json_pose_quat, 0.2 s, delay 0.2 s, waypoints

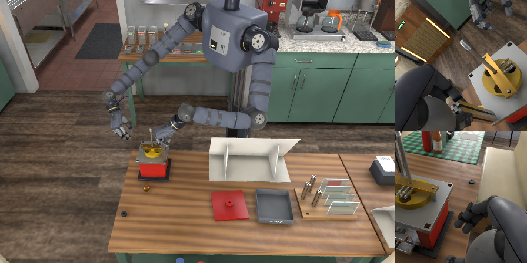R 590 -154 952, -34 39 -85, 72 69 2, 41, tips 15 19 124, 24 75 125, 6 75 125, -10 40 66, -21 39 60. L 553 99 1029, 7 3 -100, -70 71 -3, 1, tips 16 -36 124, 16 -58 125, 7 -45 62, -10 -43 56, -22 -42 51. Base. Camera 1126 972 2000, -51 -56 -65, -75 66 1
{"right": {"position": [0.590, -0.154, 0.952], "rotation": [0.243, -0.376, -0.886, -0.117], "gripper": 0.041, "thumb": [0.015, 0.019, 0.124], "index": [0.024, 0.075, 0.125], "middle": [0.006, 0.075, 0.125], "ring": [-0.010, 0.040, 0.066], "little": [-0.021, 0.039, 0.060]}, "left": {"position": [0.553, 0.099, 1.029], "rotation": [0.040, -0.381, 0.924, 0.002], "gripper": 0.001, "thumb": [0.016, -0.036, 0.124], "index": [0.016, -0.058, 0.125], "middle": [0.007, -0.045, 0.062], "ring": [-0.010, -0.043, 0.056], "little": [-0.022, -0.042, 0.051]}, "base": [0.000, 0.000, 0.000]}

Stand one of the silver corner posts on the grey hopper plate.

{"right": {"position": [0.591, -0.154, 0.952], "rotation": [0.242, -0.376, -0.887, -0.115], "gripper": 0.042, "thumb": [0.015, 0.018, 0.124]}, "left": {"position": [0.554, 0.099, 1.029], "gripper": 0.000, "thumb": [0.017, -0.044, 0.121], "index": [0.017, -0.051, 0.123], "ring": [-0.011, -0.042, 0.056], "little": [-0.021, -0.041, 0.051]}, "base": [0.000, 0.000, 0.001]}
